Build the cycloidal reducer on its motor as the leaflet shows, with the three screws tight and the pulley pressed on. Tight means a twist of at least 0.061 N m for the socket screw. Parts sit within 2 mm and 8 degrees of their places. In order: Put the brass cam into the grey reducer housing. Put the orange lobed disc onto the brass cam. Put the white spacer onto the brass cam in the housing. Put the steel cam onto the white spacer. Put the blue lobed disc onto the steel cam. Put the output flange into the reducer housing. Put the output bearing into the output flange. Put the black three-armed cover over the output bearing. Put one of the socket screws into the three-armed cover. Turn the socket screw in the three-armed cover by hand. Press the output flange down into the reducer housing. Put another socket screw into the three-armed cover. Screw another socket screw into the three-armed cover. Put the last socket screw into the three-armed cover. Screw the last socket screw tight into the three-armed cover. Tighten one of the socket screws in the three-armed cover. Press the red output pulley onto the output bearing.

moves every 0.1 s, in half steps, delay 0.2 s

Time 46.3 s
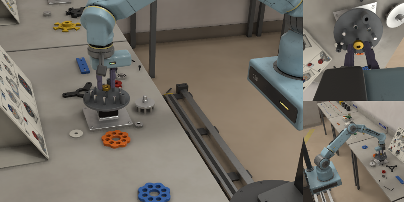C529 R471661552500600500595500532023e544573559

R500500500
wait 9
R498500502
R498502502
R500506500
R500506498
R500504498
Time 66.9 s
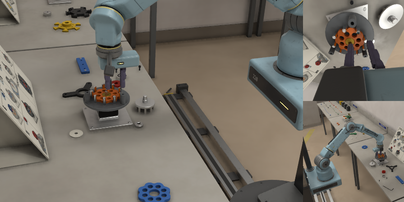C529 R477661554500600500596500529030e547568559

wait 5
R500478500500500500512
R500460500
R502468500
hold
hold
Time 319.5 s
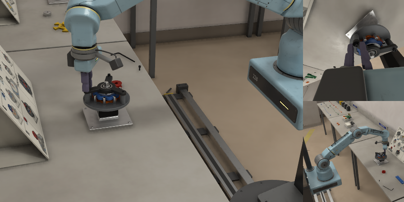C529 R462658545500600500508500600014e535579570

R504500502500428500500
R504500502500428500500
R504500502500428500500
R504502504500430500500
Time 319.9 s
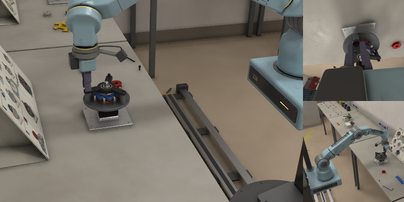C529 R463658545500600499461501592014e534578573

R500500504500456500500
R498500504500484502500
R498502502
hold
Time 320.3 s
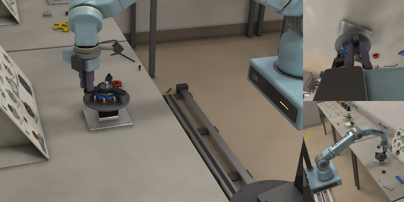C529 R463658546501600500423501564014e533578576

hold
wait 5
R500500500500500500486
hold
R498500500
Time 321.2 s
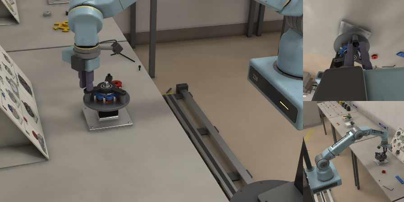C529 R463658546500600500423500563014e533578576

hold
hold
hold
hold
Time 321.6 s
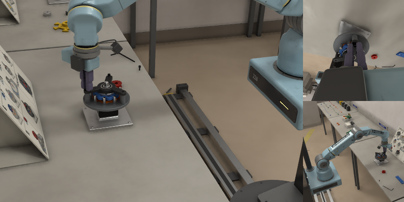C529 R463658546500600500423500563007e533578577

hold
hold
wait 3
R500500498500512500500
R500500498500524500500
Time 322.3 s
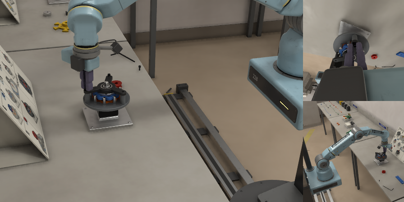C529 R463658546500600500423500563007e533578576

R500498498500528500500
R500498498500526500500
R500498498500528500500
R500498498500528500500
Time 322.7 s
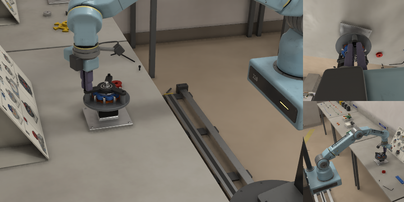C529 R463658546500600500436500577007e533578575

R500498498500528500500
R500500498500526500500
R500500498500528500500
R500500498500528500500
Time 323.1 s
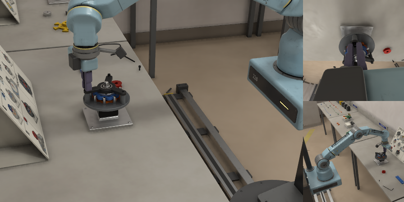C529 R462658546500600500451500587007e534578574

R500500498500528500500
R500500498498528500500
R500500498498528500500
R500500498500526500500
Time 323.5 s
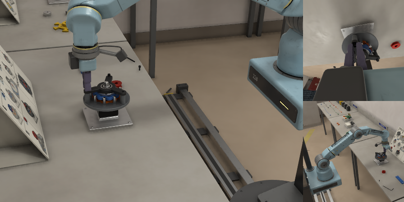C529 R462658546500600500471500596007e534578573

R498498498500528500500
R498498498500528500500
R498498498500526500500
R500498498500526500500
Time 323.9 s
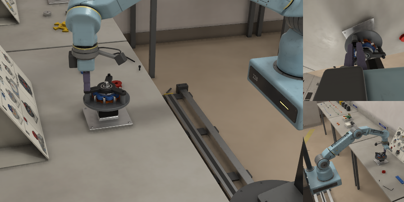C529 R462658546500600500494500600007e535579571

R500498498500528500500
R498498498500528500500
R498498498500528500500
R498498498498528500500
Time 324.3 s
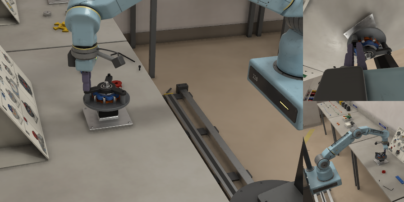C529 R462658546500600500512500599007e535579570

R498498500498526500500
R498498500500526500500
R498498500500528500500
R498498500500528500500
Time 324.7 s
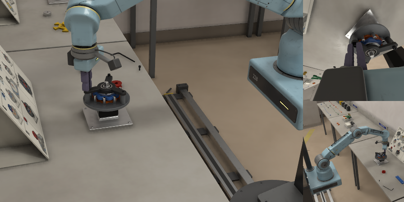C529 R462658546500600500532500595007e535579569

R498498500500528500500
R498498500500528500500
R498498500500526500500
R498500498500526500500
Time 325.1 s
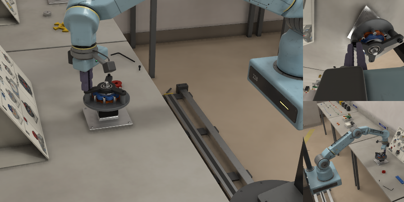C529 R462658546500600500554500584007e535580567

R498500500500528500500
R498500500500528502500
R498500500500526502500
R498498500500526500500
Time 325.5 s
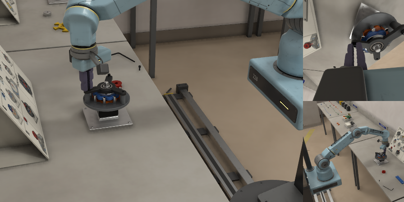C529 R461658546500600500568500573007e536580566

R498498500500528500500
R498498500500528500500
R498498500500528500500
R498498500500528500500
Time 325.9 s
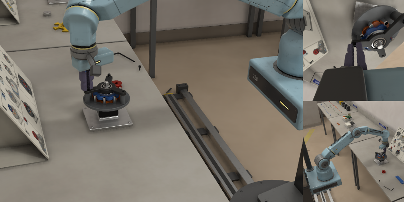C529 R461658546500600500582500557007e536581565

R498498500500526500500
R498498500500526500500
R498498500500528502500
R498500500500528502500
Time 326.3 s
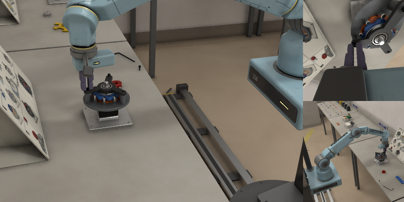C529 R461658546500600500592500539007e536581563

R498498500500526500500
R498498500500526500500
R500498500500528500500
R500498500498528502500
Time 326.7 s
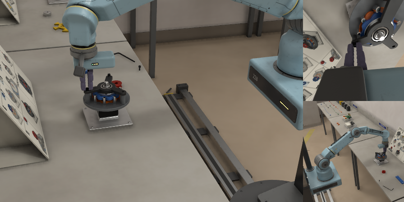C529 R461658546500600501598500519007e537582562

R500498500498526502500
R500498500500524500500
R500498500500516500500
hold
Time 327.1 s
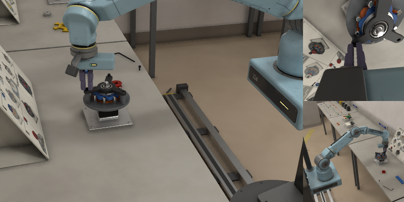C529 R461658547500600500600500497007e538582561

hold
hold
hold
hold
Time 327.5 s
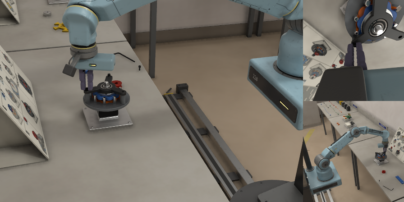C529 R461658547500600500600500494007e538582560

hold
hold
hold
hold
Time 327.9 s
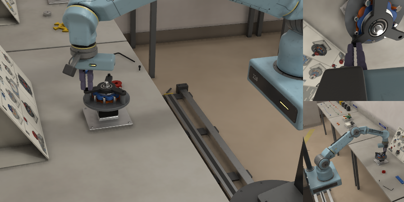C529 R461658547500600500600500494007e538582561

hold
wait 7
R500498498500506500500
R500498498500512500500
R500498498500514500500
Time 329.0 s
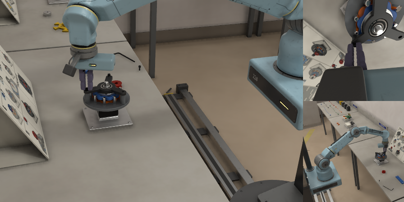C529 R461658547500600500600500494006e538582561

R500498498500514500500
R500498498500514500500
R500498498500512500500
R500498498500512500500
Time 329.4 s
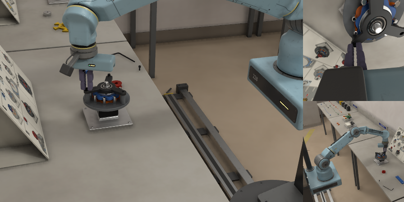C529 R461658547500600500599500484006e538582560

R500498500500514500500
R500498500500514500500
R502498500500514500500
R502498500500514500500
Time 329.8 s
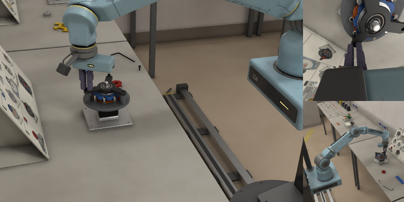C529 R461658547500600500596500473006e538583559

R502498500500514500500
R502498500500514500500
R502498500500514500500
R502498500500514500500
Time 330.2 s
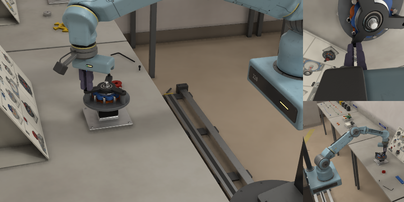C529 R461658547500600500593500463006e538583558

R500498500500512500500
R500498500500508500500
hold
hold
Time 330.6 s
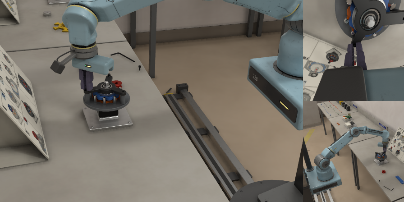C529 R461658547500600500589500455006e538583558

hold
hold
hold
hold
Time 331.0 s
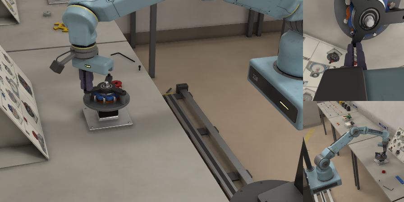C529 R461658547500600500589500454006e538583558

hold
R500498500500508500500
R500498500500516500500
R500498500500518500500
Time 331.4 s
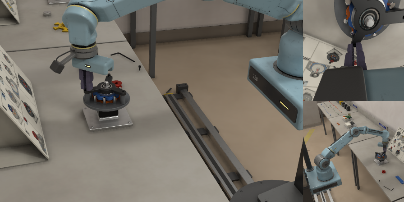C529 R461658547500600500589500454006e538583558

R500498500500518500500
R500498500500518500500
R500498500500518500500
R500498502500518500500
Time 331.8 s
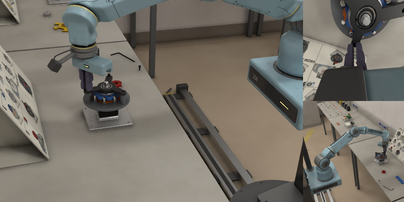C529 R461658547500600501582500443006e539584557

R500498502498518500500
R500498502500518500500
R500498502500518500500
R500498502500518502500
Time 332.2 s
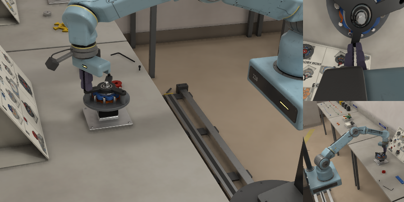C529 R461658547500600500574500432006e539584556

R502498502500518500500
R502500502500518500500
R502500502500518500500
R502500500500518500500
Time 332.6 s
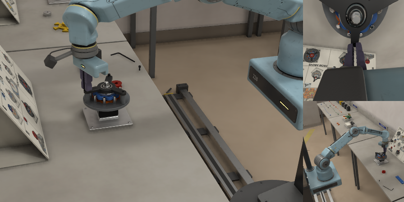C529 R461658547500600500563500423006e539584555

R502500500500518500500
R502500502500518500500
R502500502500518500500
R502498502500518500500
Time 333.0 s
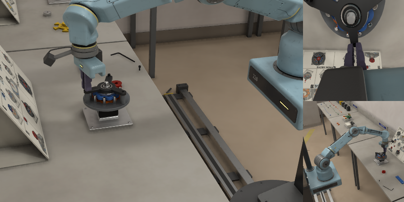C529 R461658547500600500552500414006e540585554

R502498502500518498500
R502498502500518498500
R502498500502518500500
R502498500502518500500
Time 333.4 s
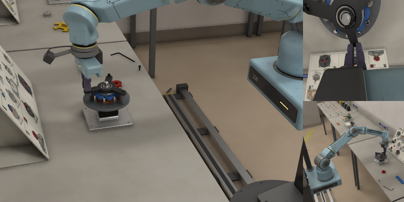C529 R461658547500600500538500407006e540585553

R502498500500518500500
R502498500500518500500
R502498500500518500500
R502498500500518500500
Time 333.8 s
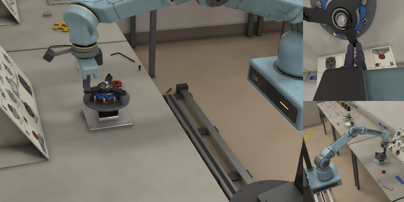C529 R461658547500600500526500404006e540586552

R502498500500518500500
R502498502500518500500
R502498502500516500500
R502498502500510500500
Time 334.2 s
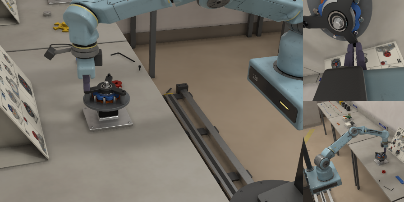C529 R461658547500600500513500401006e541587551

hold
hold
hold
hold
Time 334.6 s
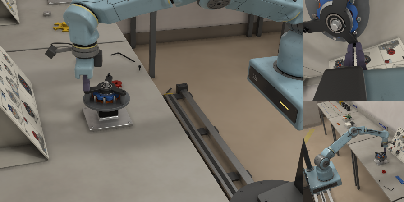C529 R461658547500600500504500400006e541587551

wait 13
R500500500
hold
hold
hold
hold
R500500500500500500515
R500500500500500500508
hold
hold
R500500502
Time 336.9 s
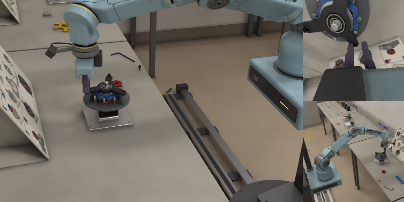C529 R461658548500600500504500400015e541587551

R502500504
R500500506500484500500
R498500502500454500500
R496498500500434500500
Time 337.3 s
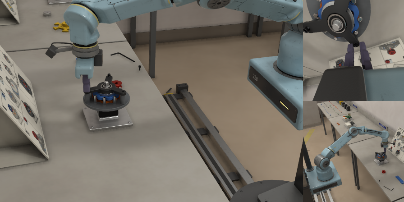C529 R462658548500600500506500400014e541587551

R496498498500426500500
R496500498500426500500
R496500498500428498500
R496500498500428498500
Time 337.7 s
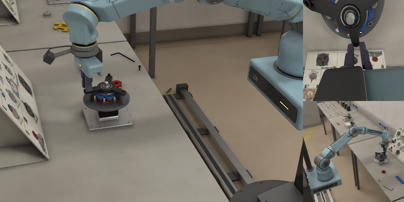C529 R461658548499600500559500419014e539584555

R496500498500428500500
R498498496500428500500
R500498494500428500500
R498500496500428500500
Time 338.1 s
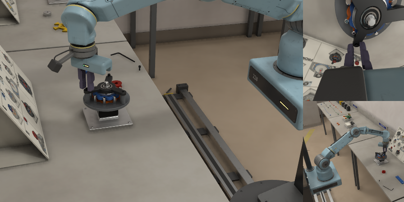C529 R460658547500600500593500463014e538583559

R500502496500428500500
R500500496500428500500
R502500496500428500500
R502500494500426500500
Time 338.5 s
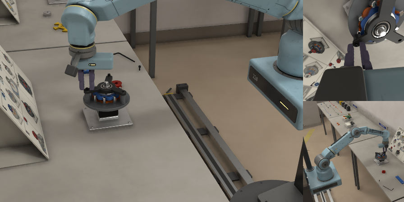C529 R460658546500600500599500517014e537582562

R502500496500428500500
R502500496500428500500
R502500498500428500500
R502500498500428500500
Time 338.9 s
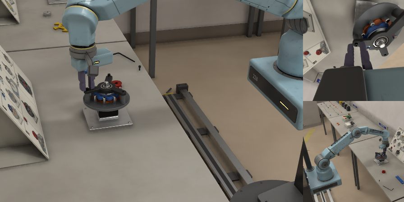C529 R461658545500600500574500567014e536581565

R504500498500428500500
R504500498500428500500
R504500498500428500500
R504500498500426500500
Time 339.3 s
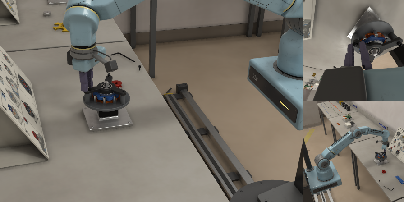C529 R461658545500600500535500594014e535580568

R504500500500428500500
R504498502500444500500
R502500504
R500500506500494500500
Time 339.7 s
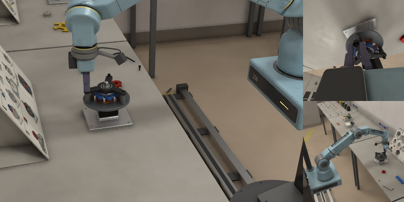C529 R462658545500600500481501598014e534579571

hold
hold
R500500498500500500486
hold
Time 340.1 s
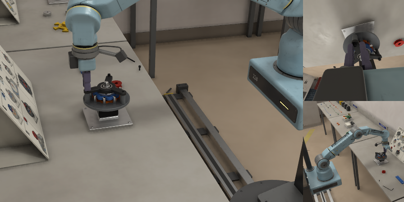C529 R462658546500600500474501597014e534578572

hold
hold
hold
hold
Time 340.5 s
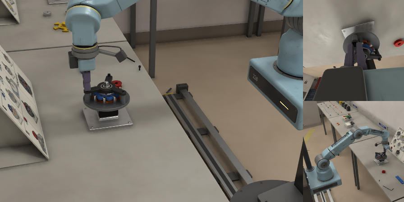C529 R462658546500600500474500597007e534579572

hold
hold
R502500498500500500500
hold
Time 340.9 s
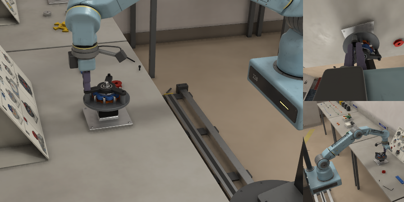C529 R462658546500600500474500597006e534579572

hold
hold
hold
R502500498500510500500
